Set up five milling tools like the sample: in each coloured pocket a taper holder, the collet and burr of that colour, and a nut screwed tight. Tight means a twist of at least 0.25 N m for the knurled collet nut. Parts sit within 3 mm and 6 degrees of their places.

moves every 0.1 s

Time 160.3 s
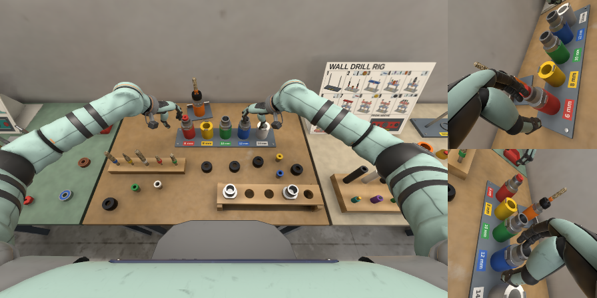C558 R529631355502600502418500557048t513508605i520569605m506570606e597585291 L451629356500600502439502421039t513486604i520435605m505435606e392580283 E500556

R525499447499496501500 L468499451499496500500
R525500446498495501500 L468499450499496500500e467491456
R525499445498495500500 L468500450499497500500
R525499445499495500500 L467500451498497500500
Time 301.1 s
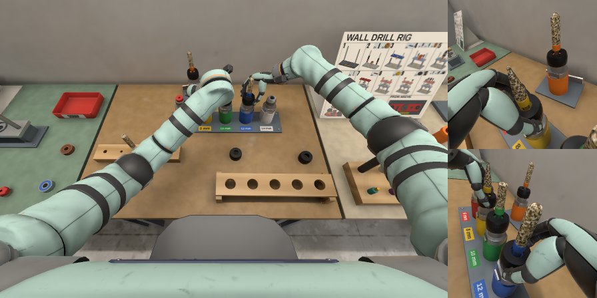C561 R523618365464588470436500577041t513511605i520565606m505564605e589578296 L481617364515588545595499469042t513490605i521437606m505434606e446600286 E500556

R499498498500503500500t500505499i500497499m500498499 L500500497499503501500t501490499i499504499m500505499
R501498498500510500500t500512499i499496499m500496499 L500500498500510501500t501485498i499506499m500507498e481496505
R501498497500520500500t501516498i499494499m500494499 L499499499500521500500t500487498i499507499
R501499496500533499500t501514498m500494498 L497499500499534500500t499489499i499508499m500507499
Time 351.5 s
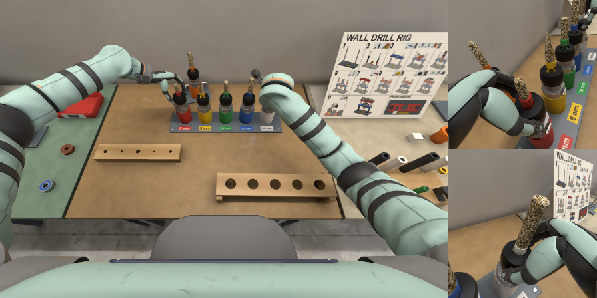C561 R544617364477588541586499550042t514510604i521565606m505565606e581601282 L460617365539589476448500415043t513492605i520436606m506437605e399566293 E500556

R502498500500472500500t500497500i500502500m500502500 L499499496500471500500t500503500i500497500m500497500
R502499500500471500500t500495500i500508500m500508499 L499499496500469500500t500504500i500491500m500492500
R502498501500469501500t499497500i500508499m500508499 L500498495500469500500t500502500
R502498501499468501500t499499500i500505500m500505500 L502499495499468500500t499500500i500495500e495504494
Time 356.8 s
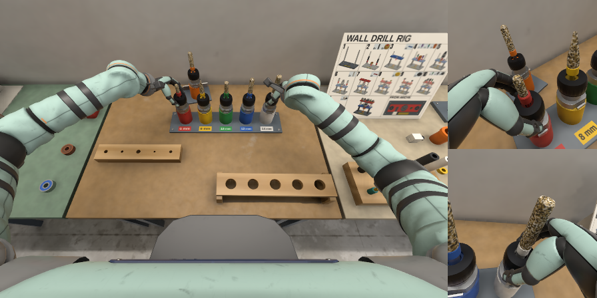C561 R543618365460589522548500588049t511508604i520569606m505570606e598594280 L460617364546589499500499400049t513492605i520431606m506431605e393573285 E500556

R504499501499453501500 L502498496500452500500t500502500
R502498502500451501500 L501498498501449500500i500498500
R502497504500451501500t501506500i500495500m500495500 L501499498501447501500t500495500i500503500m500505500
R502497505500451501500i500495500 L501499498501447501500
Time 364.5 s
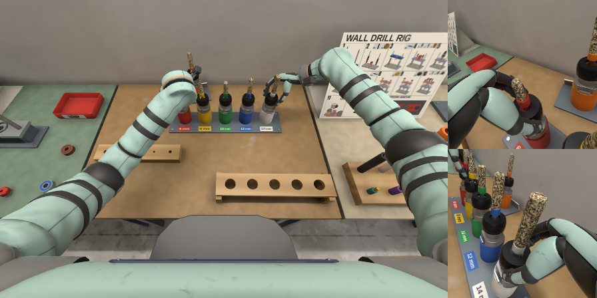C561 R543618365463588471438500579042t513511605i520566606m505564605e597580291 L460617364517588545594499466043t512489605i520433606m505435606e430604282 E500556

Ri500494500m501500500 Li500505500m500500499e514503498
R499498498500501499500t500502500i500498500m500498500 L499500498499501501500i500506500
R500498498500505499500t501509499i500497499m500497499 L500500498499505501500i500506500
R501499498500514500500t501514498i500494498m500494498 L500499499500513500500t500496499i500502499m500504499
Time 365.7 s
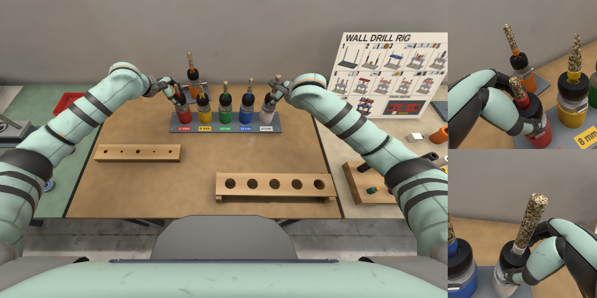C561 R544618365461588527557501582038t511512604i521563605m506562605e599593281 L461618365545589494489499401038t513488604i520438605m505436605e397584283 E500556

R495499498500547499500 L498498504500548499500
R495498498500538499500 L499498503500539498500
R496498499500527499500t504511499i499496499m500495499e448518501 L500498502500528498500t498490499i500506499m500505499
R497499499500513498500t501503500i500499500m500499500e468510499 L499497501500514499500t499497500i500501500m500501500
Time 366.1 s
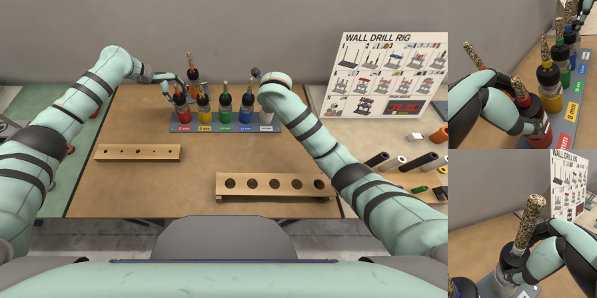C561 R544617364481588544592501538038t510511604i520562605m506562605e575604282 L461617365536588470436500423039t515489604i520438605m506437605e406580292 E500556

R498499499500501499500t501499500i500501500m500501500 L498498499500501500500t499500500i500499500m500499500
R499499500500488499500t501498500i500501500m500501500 L498498499500488501500t499500500i499498500m500498500
R500500501499476499500t501498500i500502500m500501500 L498499498499475501500t500501500i499498500m500498500
R502499501499464500500t500497500i500502500m500501500e554479498 L498499496499462501500t500502500i500498500m500497500e474506477
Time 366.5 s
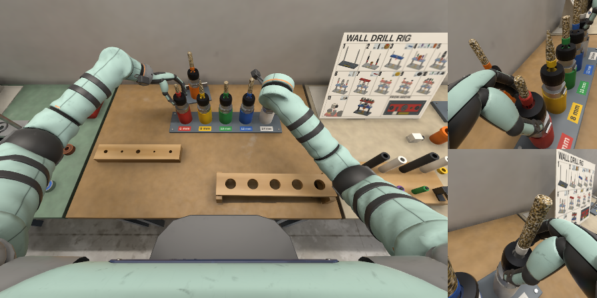C561 R543618365476588540585500552043t511510604i520565605m505565606e581602281 L460618365540588476450499413043t514491604i520435605m506435605e402580289 E500556

R502499501500454500500t500494500i500507500m500507499 L499499494500453500500t500505500i500493500m500493500e477508477
R503499501499450500500t501497500m500507499 L502498493501450500500t499503500i500493500e490513482
R503498501499449501500 L503498495501449500500t499501500i500495500e508522490
R503498502499450502500m500502500 L502498497501448500500
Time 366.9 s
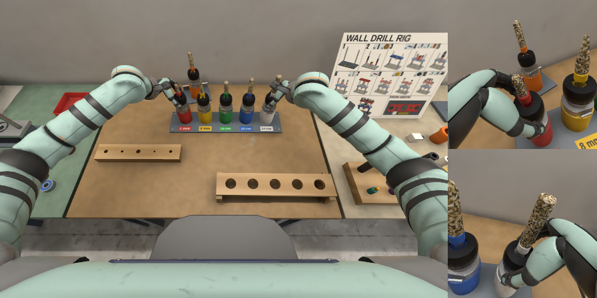C561 R543618365456589513529500596053t511506604i520571605m505572605e604589280 L460617365545589509522499402053t513494604i520429605m506429605e397586281 E500556

R503498504499450501500t501504500i500496500m500496500 L501499498501448500500t499496500i500504500m500504500
R502497505500450501500t501506500i500495500m500495500e493483519 L502499498501447501500t499494500i500505500m500505500
R500495505500453502500i500495500m500495500e478493524 L502499497500450501500i500505500
R498496502500462502500t501505500i500495500m500495500 L503498497500460501500t500495500i500505500m500505500
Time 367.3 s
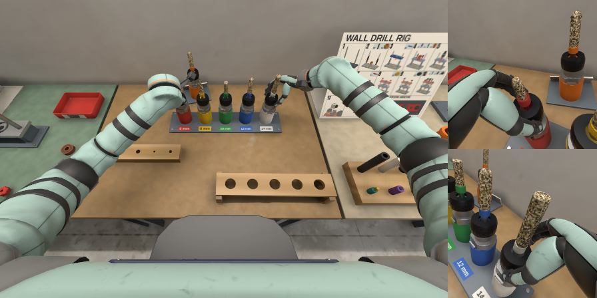C561 R544618365459589479457501590045t512510604i520567605m505568605e603580287 L460617365527588540584499446045t512490604i520433605m506433605e418599283 E500556

R498497500501473502500t500499500i500495500m500495500 L502499497499472502500t500501500i500505500m500505500e557516500
R498496499501486501500i500495500m500495500 L501499497499486502500i500505500m500505500
R498497498500497500500i499500500m500495500 Li500505500m500499500e515504498
R498498498500502500500t500502500i499499500m500499500 L500500498499501501500t501495500i500502500m499502500
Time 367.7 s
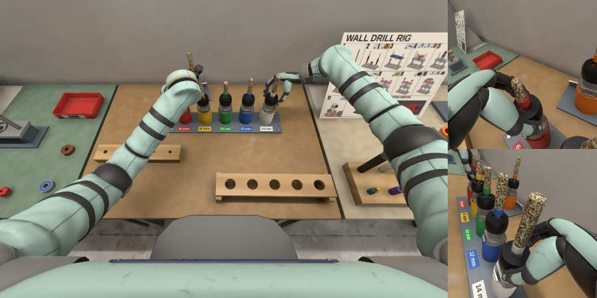C561 R543618365463588470436500577042t513509604i520564606m505563605e597579291 L460617364515588545595500469042t512491604i520437606m506435606e433605281 E500556

R499498497500505500500t500508499i499496499m500498499 L500500498499505501500t501490499i499504499m499504499e499501498
R501498497500513499500t501513499i500494499m500496499 L500500498499514501500t501485498i499506498m499507498
R501499497499523499500t501515498i500493499m500494498 L498500499500524500500t501489499i499506499
R501499496500536499500t502514498i499492499m500492498 L497499500500537500500t500489499i499507499
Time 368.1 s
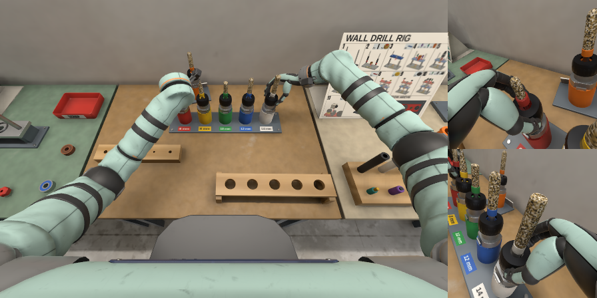C561 R543618365459588478453501588038t512512604i520563605m505563605e602580288 L460617365523588541587500450038t514487604i520437605m505436605e425604280 E500556

R500499495500545500500t502514498i499491498e521504480 L496499501499547500500t499488499e434473498
R499499494500548501500e508513484 L497500501499551500500t498488498m501506499e440466498
R498500495500548501500t503513498 L497500502499552499500
R497499496501549500500 L497500502499553499500
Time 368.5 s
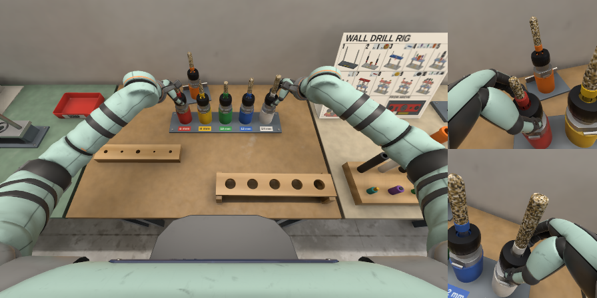C561 R544618365454588509522501598037t511513604i521563605m505562605e607584281 L461618365544589513529500404038t514487605i520438605m505436605e401591280 E500556

R496499496501550499500 L497500503499552499500
R496498497501551500500 L497499504500551499500e507482520
R496498498501548499500 L498498504500548499500e523490526
R495498498500538498500t504514498i499492499e441526506 L499498503500540498500t496488498
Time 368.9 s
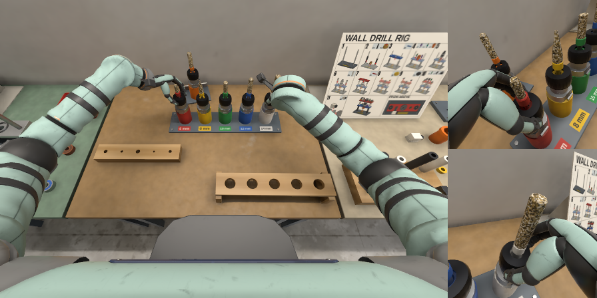C561 R544618365473588539583501556038t511511604i520562605m505561605e588598283 L460618365541589478455499411038t515487604i520438605m506436605e401582288 E500556

R496498499500527499500e447520501 L499498502501529498500
R497499499500514499500t506515498e468510499 L499498501501515499500
Lt494488498
R498499499499501499500
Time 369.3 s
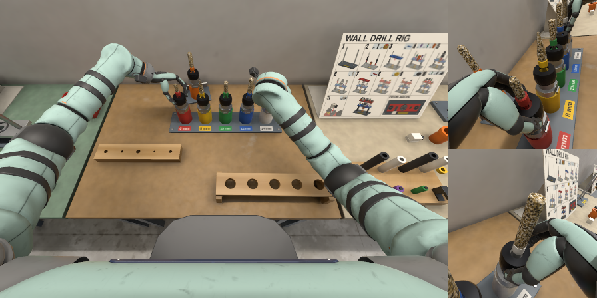C561 R544618365484588545594500534038t511512604i520562605m505562605e574603283 L461618366535588469433501426038t515488604i520438605m506437605e408580293 E500556

R498499500
hold
R499499499500500500500 L499499500
hold
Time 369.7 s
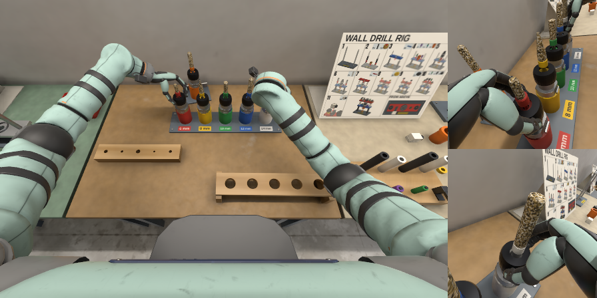C561 R544618364484588545594500534038t512512604i520562605m505562605e574604283 L461618366535588469433500426038t514488604i520438605m506437605e408580293 E500556

hold
hold
R498498501499499500500t504512499i499494499m500495499 L498499500500499500500t495490498i500504499m500504499
R498498501499496500500t501505500i499498500m500498500e499500500 L498499500500497500500t498496500i500502500m500502500
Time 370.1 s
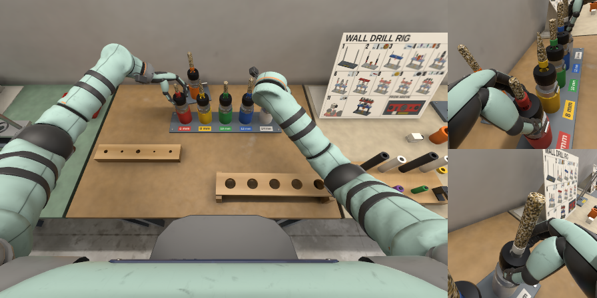C561 R544618364484588544594500534038t512512604i520562605m505562605e574604283 L461617365535588469434500425038t513488604i520438605m506437605e408580293 E500556

R499499501500488499500t500499500i500501500m500501500e511500496 L497499500500488500500t500501500i500499500m500499500
R500499501500477499500t500499500 L497499500500477500500m500499500
R501499502499464500500t501498500i501502500m500502500 L497499498499464501500t500501500i499498500m500498500
R501499502499455500500t501498500i500502500m500501500 L498499495499454501500t500502500i500498500m500497500e475506477
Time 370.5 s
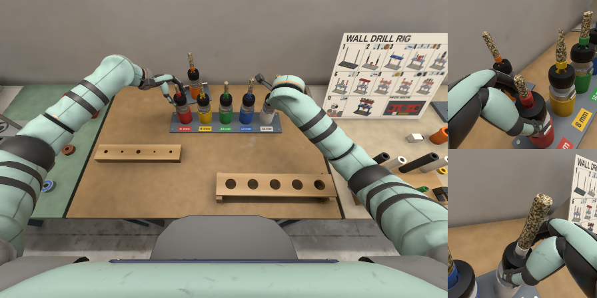C561 R544618365471588536577500563042t512510604i520564605m505565605e587601280 L460618366542589482463499407042t513491604i520436605m506435605e400581286 E500556

R502499501499450500500t500495500i500506500m500505500 L501499493501450500500t501504500i500494500m500494500e488514481
R503498500499449501500t500496500i500507500m501508500 L503498494501449499500t500505500i500491500m500494500e506522488
R503497501499450502500t500498500 L503498496501448499500t500502500i500494500
R503498503500450501500t501505500i500496500m500497500 L501498497501448500500t499495500i500504500m500504500
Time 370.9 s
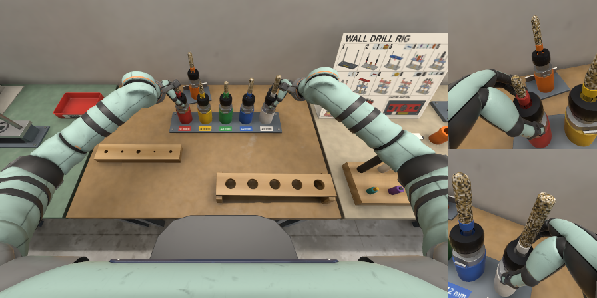C561 R543619365454589500503501600053t512506604i521571606m506572605e606586281 L460618365542588522547499412053t513494604i520428606m506429605e400590281 E500556

R502498505500450501500t501506500i500495500m500495500 L501499497501448501500i500504500
R501496506500452501500t500506500 L502499498500449502500i500504500
R499496503500461502500t500505500i500495500m500495500 L503499498499458502500t500495500i500505500m499505500
R498496500500471502500t500499500i500495500m500495500 L503499497499470502500t501500500i500506500m500505500e556515501
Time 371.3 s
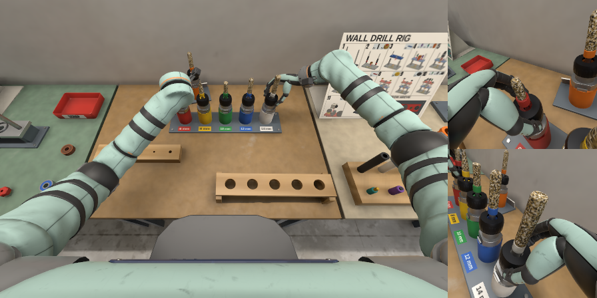C561 R543618365462588473443501582041t513511604i521565606m505565605e600580289 L460617365519588544592499461042t512489605i520435606m505435606e425602282 E500556

R498497499501485501500t500499500i499494500m500495500 L501499497500485502500t501500500m500501500
Rt500501500i499498500m500499500 L500500497i500506500
R498497498500501500500t500509499i499497499m500499499 L500500497499501501500t500496500i499502499m500503499
R499498498500504500500t500514499i499495499m500497499 L500499498499504500500t500490499i499505499m499505499
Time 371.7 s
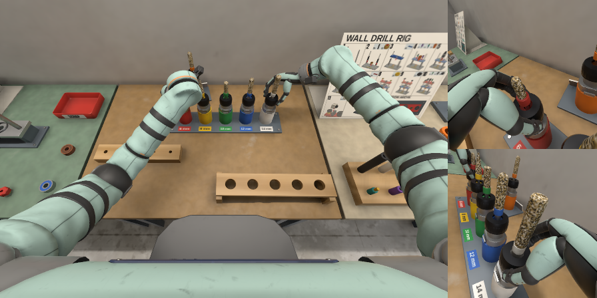C561 R543618365463588471437500578040t512511604i520564606m505564605e597579292 L460617364515588545594500467040t513489605i521437606m506435605e432604282 E500556

R501498498500512500500t501517498i500494499m500495499 L499499499500512500500t500485498i499507498m499508498
R501498497500522499500t502515498m500495499 L498499499500523500500
R501499497499535499500t502516498i499492499m500493499e522504480 L497499500499536500500t500488498i499508498
R500499496499545500500t502515498m499493498 L497499501499547500500t500487498i499509498m500508498
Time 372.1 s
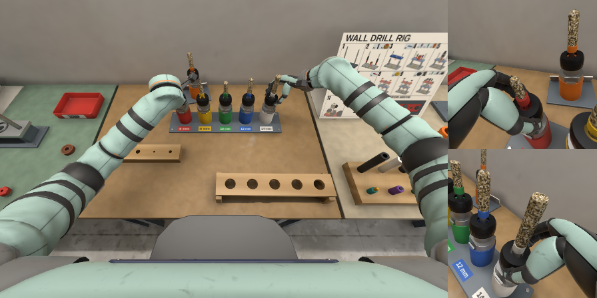C561 R544618365456589487475501597039t513512605i521564606m506563605e605580286 L460617365532589534572500431038t514487604i520438605m505436605e417600281 E500556

R499499494500548500500e510511483 L497500501499551500500
R498500495501548500500 L497500502499552499500t499487498
R498500496501549501500 L498499502499553499500
R498499496501550501500 L498499502500552499500
